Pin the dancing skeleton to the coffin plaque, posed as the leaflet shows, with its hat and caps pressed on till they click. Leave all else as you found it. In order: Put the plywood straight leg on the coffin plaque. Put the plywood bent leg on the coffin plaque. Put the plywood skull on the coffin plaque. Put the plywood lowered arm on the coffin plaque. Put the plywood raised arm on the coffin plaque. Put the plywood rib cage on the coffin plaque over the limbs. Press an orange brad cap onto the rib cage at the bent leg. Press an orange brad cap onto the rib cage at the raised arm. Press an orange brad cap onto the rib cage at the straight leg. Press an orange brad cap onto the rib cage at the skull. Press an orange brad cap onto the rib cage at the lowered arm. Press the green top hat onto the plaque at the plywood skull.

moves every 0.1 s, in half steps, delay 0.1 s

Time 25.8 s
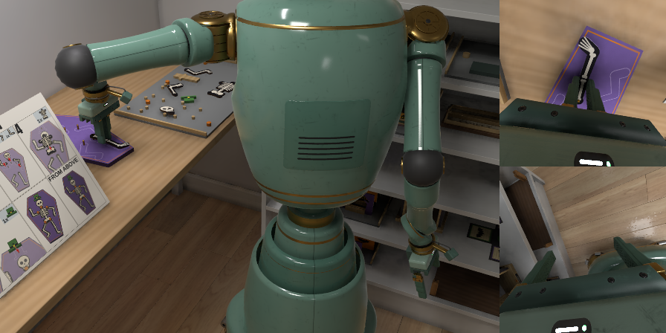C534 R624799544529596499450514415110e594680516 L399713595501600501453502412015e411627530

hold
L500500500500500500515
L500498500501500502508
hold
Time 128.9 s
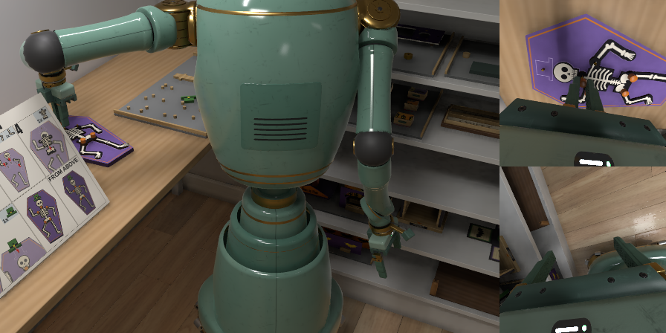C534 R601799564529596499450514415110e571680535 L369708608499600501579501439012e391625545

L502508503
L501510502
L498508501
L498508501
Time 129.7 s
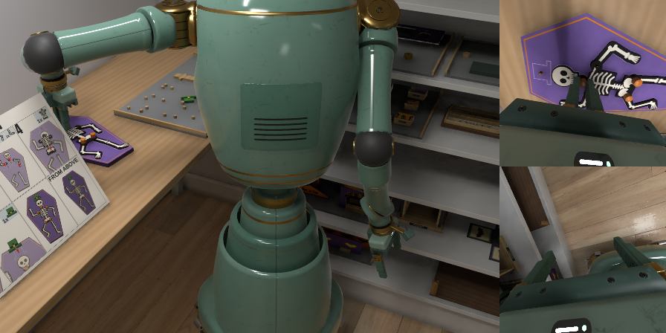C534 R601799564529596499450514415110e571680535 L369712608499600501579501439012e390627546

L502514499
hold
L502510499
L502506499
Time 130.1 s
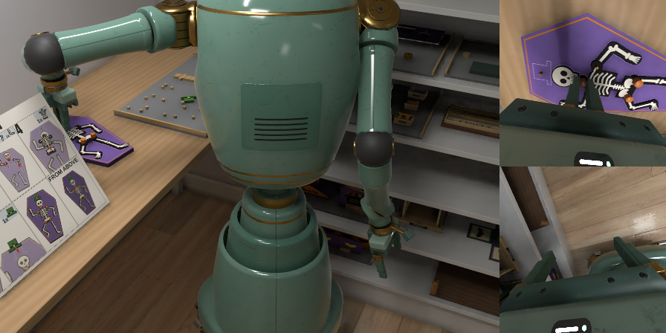C534 R601799564529596499450514415110e571680535 L369712608499600501579502439012e390627546

L502502499
L502498499
L502496499
hold
hold
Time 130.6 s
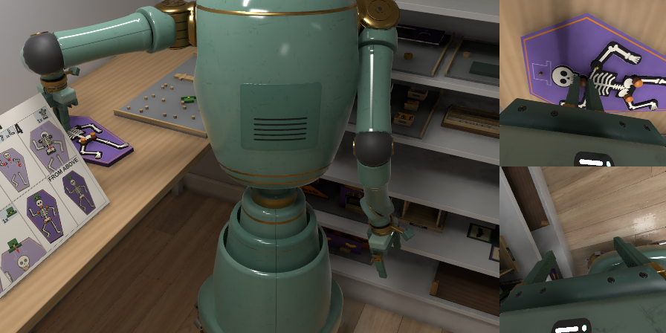C534 R601799564529596499450514415110e571680535 L369712608499600501579501439012e390627546

hold
hold
hold
L500498500
L500500500500500500514
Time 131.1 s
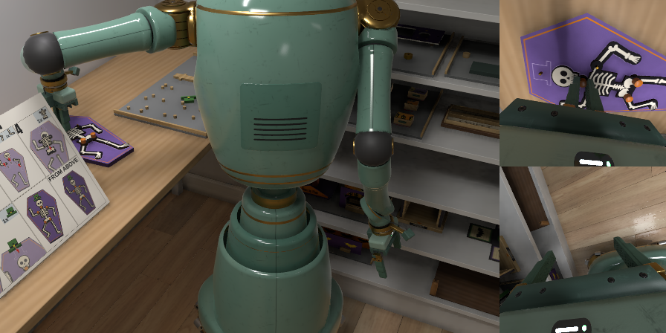C534 R601799564529596499450514415110e571680535 L369712608500600501579501439012e390627546

L501500502500500500509
hold
L500500500
L499498498
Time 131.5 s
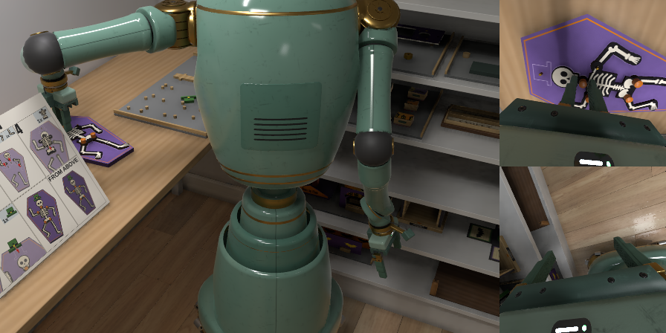C534 R601799564529596499450514415110e571680535 L369712609500600501579501439021e390627546

L499486498
L503474501
L511466512500498500500e500490500
L519464526498496501500e494492510
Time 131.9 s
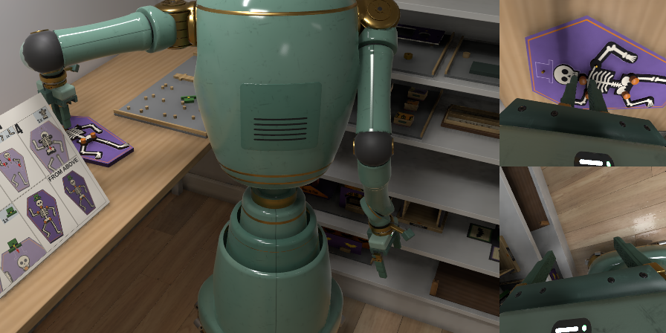C534 R601799564529596499450514415110e571680535 L369708609499600501579501439021e390625545

L537478548500494500500e482494529
L552494567500492500500e470498549
L566500584500490500500e462500570
L576498593500488500500e460504587
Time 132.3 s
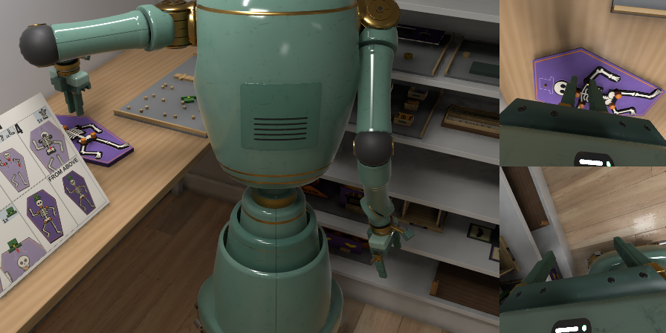C534 R601799564529596499450514415110e571680535 L378705620499600501582501443021e387624551

L582496603500488500500e460508599
L582496608500488500500e464514619
L579498607502486499500e474518623
L579500607501486497500
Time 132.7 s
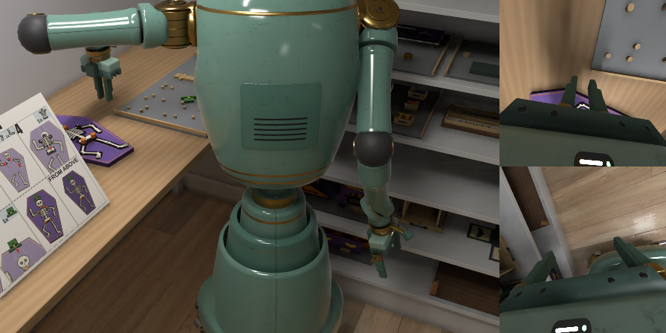C534 R601799564529596499450514415110e571680535 L395704642498600500587501451021e379626572

L578500605502486499500
L577502603500488500500
L579500602502488499500
L582500600502486499500
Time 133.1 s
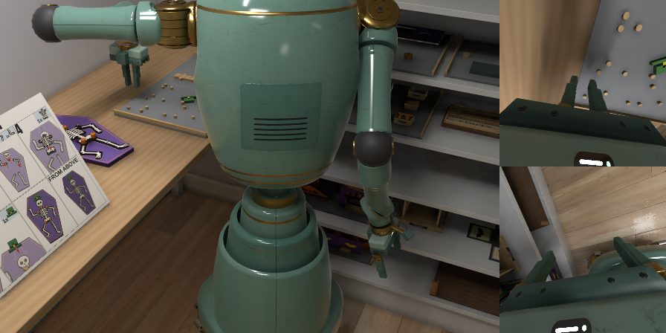C534 R601799564529596499450514415110e571680535 L412705664499600500591501459021e377630600

L582498600502486499500
L579496602502488499500
L579496602502488499500e559500611
L579498602501486502500e570498607
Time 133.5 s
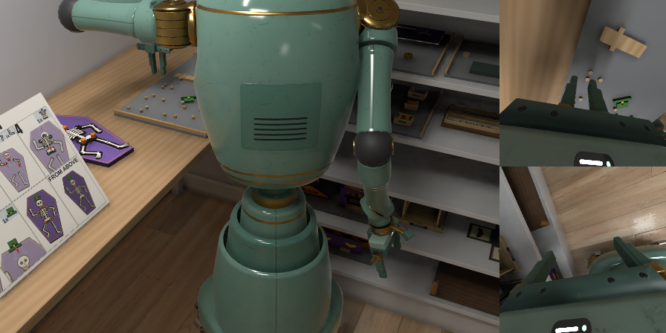C534 R601799564529596499450514415110e571680535 L429704686500600500595500468021e386633626

L579496602503486501500
L579496602502488499500
L575500600502488499500
L574502598503488501500
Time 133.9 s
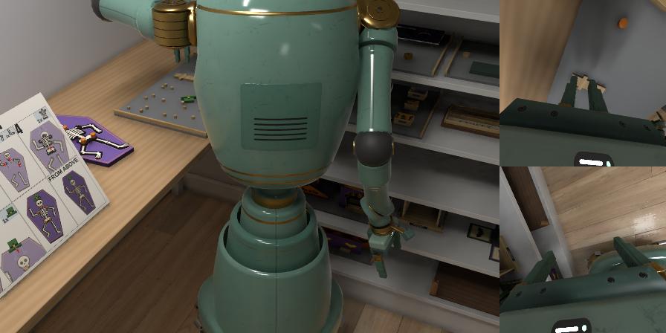C534 R601799564529596499450514415110e571680535 L446704707500600499597500478021e403634647

L564502588503488501500
L549504573503490501500
L532514553503494501500
L519524533503496501500
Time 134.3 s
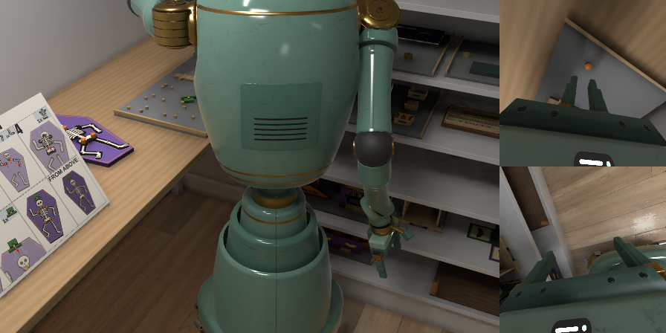C534 R601799564529596499450514415110e571680535 L460705724499600499599500485021e424636661

L504528516
L497524506
L497516502
hold
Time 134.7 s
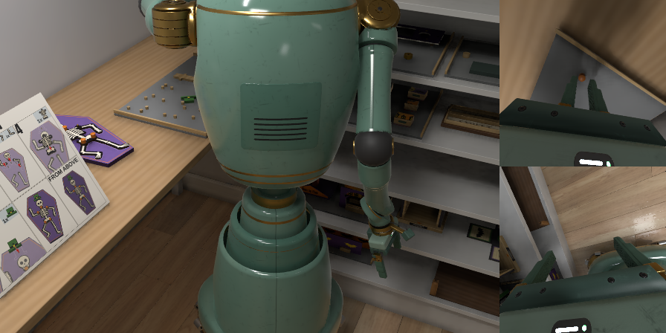C534 R601799564529596499450514415110e571680535 L462711727499600499599501487021e432639663

hold
L497500499
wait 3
L500502500
L500506500
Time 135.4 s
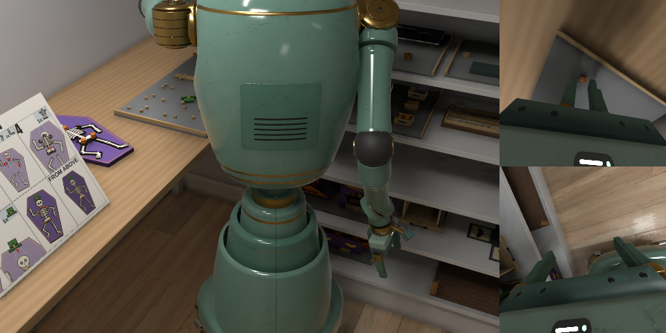C534 R601799564529596499450514415110e571680535 L461711727499600500599501487021e432640663

L500510500
L498512501
L497512499
L499510498
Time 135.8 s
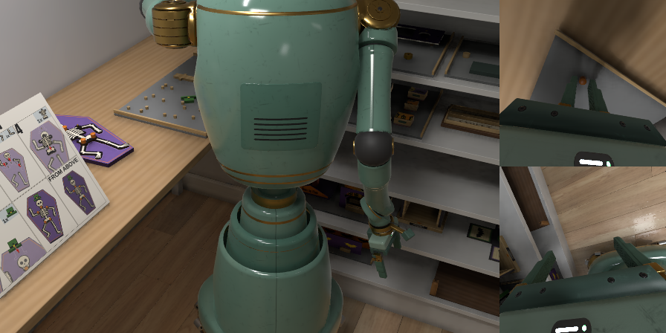C534 R601799564529596499450514415110e571680535 L461713727499600500599501487021e433641663

L500508500
hold
hold
L500500500500500500479
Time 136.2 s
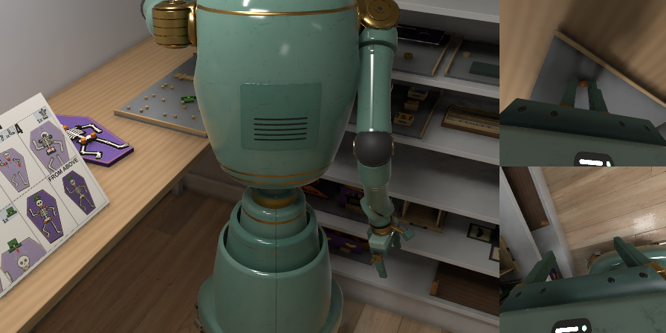C534 R601799564529596499450514415110e571680535 L461715727499600500599501487021e433642663

hold
hold
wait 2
L499494498
L499492498
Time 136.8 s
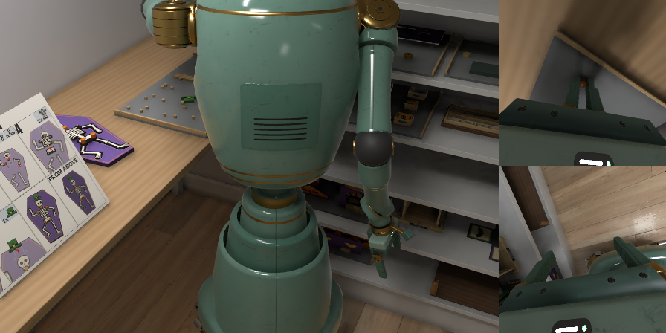C534 R601799564529596499450514415110e571680535 L461715728499600500599501487013e433642663

L499492498
hold
hold
L500500500
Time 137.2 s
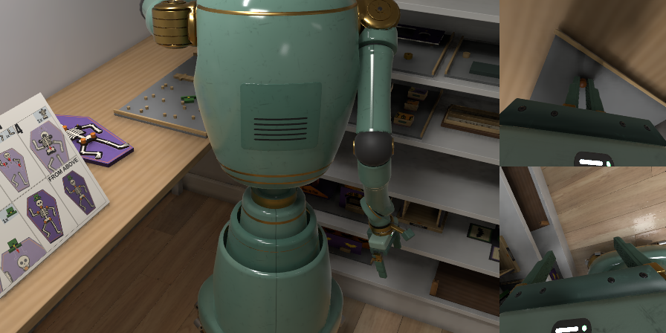C534 R601799564529596499450514415110e571680535 L461714727499600500599501487013e433642663

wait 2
L500490500
L499478498
L494462494
L489454485
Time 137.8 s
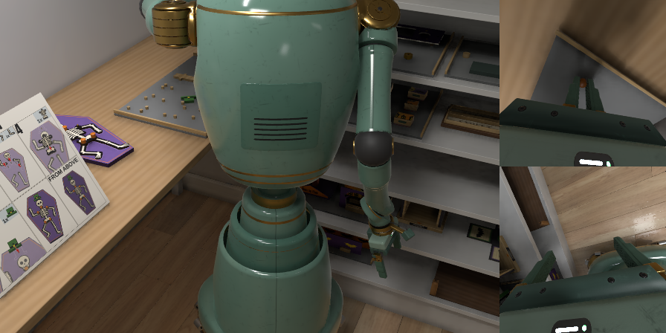C534 R601799564529596499450514415110e571680535 L461712727499600500599501487013e432641663

L477462467
L460478447e426476471
L446490425
L435498406
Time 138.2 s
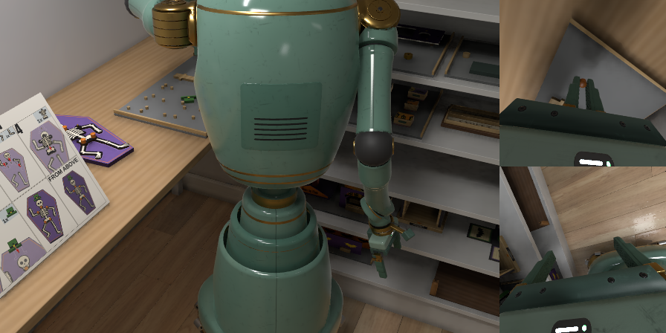C534 R601799564529596499450514415110e571680535 L456705721499600501599501486013e420636659

L428500398
L425500397
L424500396
L426500395
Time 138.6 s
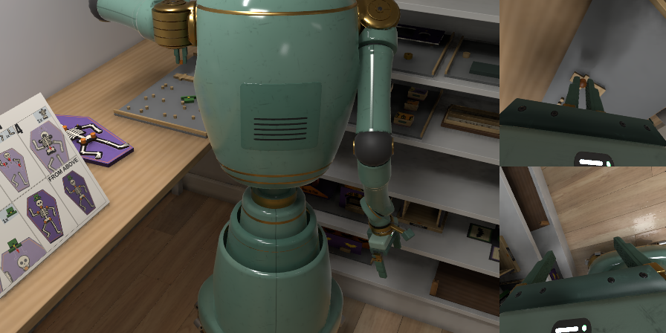C534 R601799564529596499450514415110e571680535 L441704701499600501599501487013e399633644

L423500394
L422500395
L422500395
L426500395
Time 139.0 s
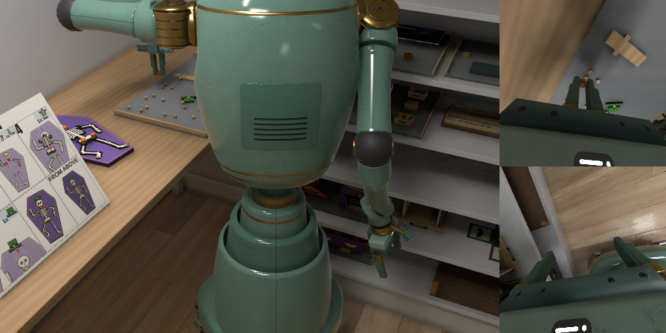C534 R601799564529596499450514415110e571680535 L425704679499600501599501487013e384632622

L426500395
L425500397
L423502397
L423500397e502486370
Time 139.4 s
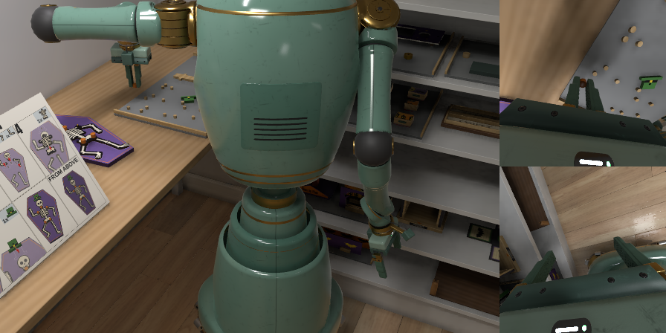C534 R601799564529596499450514415110e571680535 L410704657499600500599501486013e377629596

L426502395
L430504397
L430504397
L429502400e541490394
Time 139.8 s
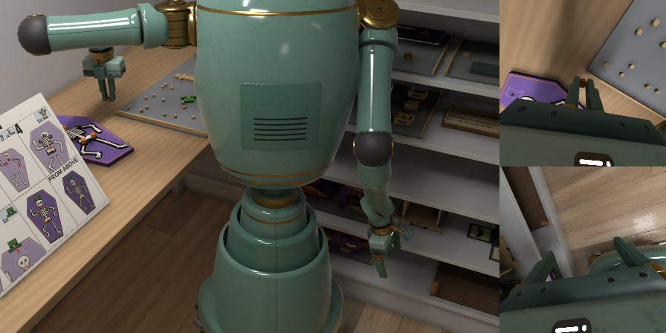C534 R601799564529596499450514415110e571680535 L394705635499600500599501486013e380626568

L433502411e540498413
L445502428e534500435
L461502451
L478504469
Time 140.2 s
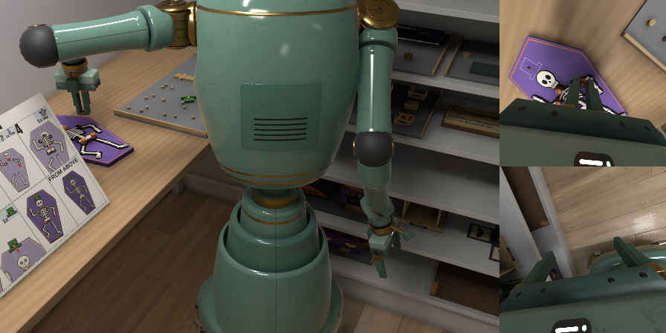C534 R601799564529596499450514415110e571680535 L380705617500600500599500486013e388624550

L489510485
L497516495
L500512500
L501506502
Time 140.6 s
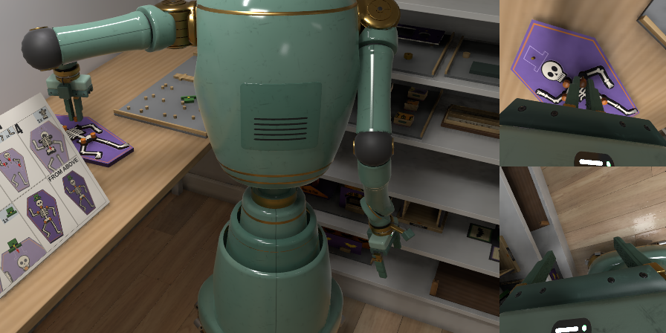C534 R601799564529596499450514415110e571680535 L377707613499600500599501486013e389624547

hold
L500500500
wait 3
L502502499
L501504497
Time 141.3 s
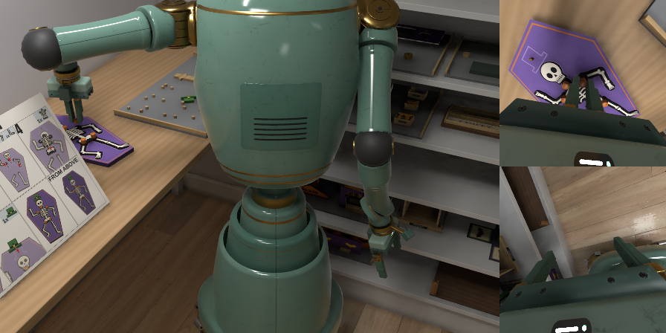C534 R601799564529596499450514415110e571680535 L377708613499600500599501487013e389625547

L501506497503500501500
L501508497
L502510499
L500510500
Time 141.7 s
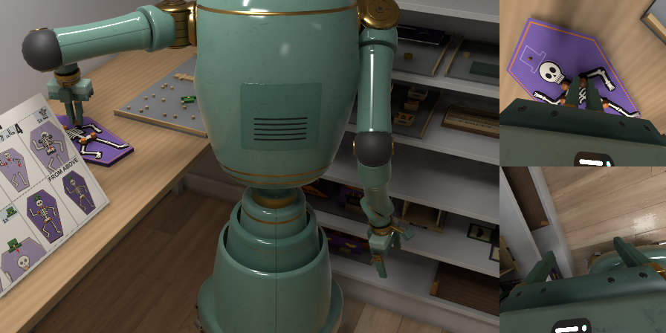C534 R601799564529596499450514415110e571680535 L377710612499600501599501487013e389625547

L500510500
L500508500
L502508499e499508503
L502510499e499510503
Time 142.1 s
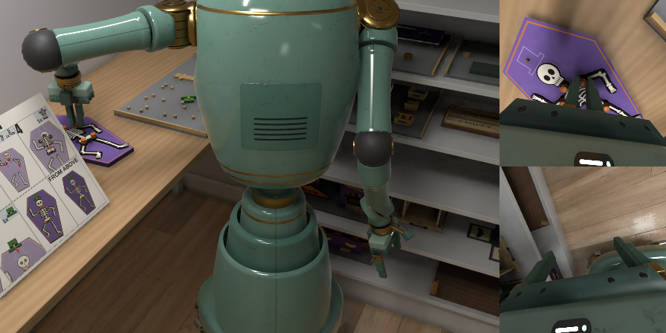C534 R601799564529596499450514415110e571680535 L377711612499600501599501487013e389626547

L502512499
hold
L501508497
L501504497
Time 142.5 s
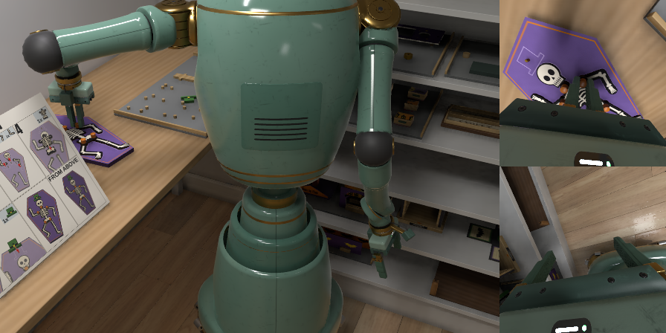C534 R601799564529596499450514415110e571680535 L377712612498600501599502487013e389626547

L502500499
L502496499
hold
hold
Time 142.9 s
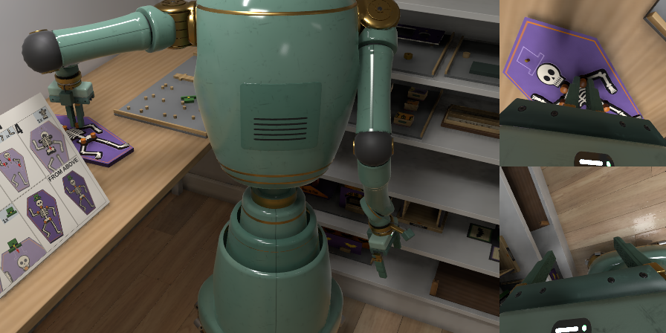C534 R601799564529596499450514415110e571680535 L377712612499600501599501487013e389626547

L502496499
hold
hold
hold
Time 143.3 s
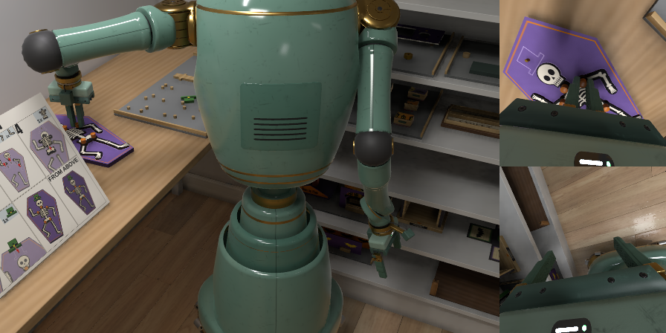C534 R601799564529596499450514415110e571680535 L377711612499600501599501487013e389626547

L500498500
L500500500500500500514
L500500500500500500508
hold
hold
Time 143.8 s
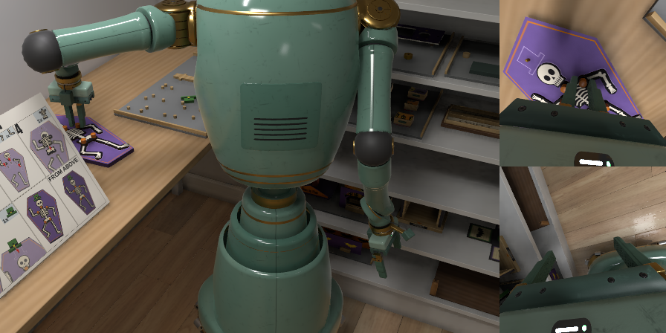C534 R601799564529596499450514415110e571680535 L377712612499600501599501487021e389626547

L500498500
L500486500
L502474503500502500500
L508468514500506500500e499496503
L514468529500512500518
